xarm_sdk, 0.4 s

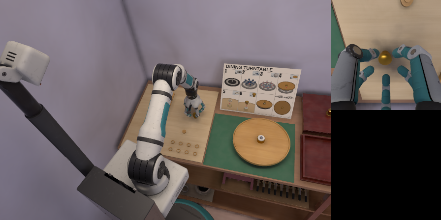R 630 141 73, 1 0 -100, 63 77 1, 52, tips 0 -34 147, 33 -11 147, 20 27 147, -19 28 147, -32 -11 147. Base. Camera -185 -410 1352, 45 44 -78, 52 -84 -17
arm.set_servo_cartesian([629.9, 140.7, 73.0, 179.7, 0.1, 140.8])
arm.set_gripper_position(279)
arm.move_thumb(0.0, -34.1, 146.7)
arm.move_index(32.6, -10.5, 147.0)
arm.move_middle(20.0, 27.3, 146.9)
arm.move_ring(-19.5, 27.6, 146.8)
arm.move_little(-32.4, -10.6, 146.5)
base.move(0.0, 0.0, 0.0)

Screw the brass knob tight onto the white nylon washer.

arm.set_servo_cartesian([631.7, 139.1, 58.0, 179.7, 0.1, 140.8])
arm.set_gripper_position(281)
arm.move_thumb(0.0, -34.0, 146.7)
arm.move_index(32.2, -10.0, 147.3)
arm.move_middle(20.3, 27.5, 147.0)
arm.move_ring(-19.6, 28.0, 146.9)
arm.move_little(-31.8, -10.9, 146.9)
base.move(-0.1, 0.0, 0.0)
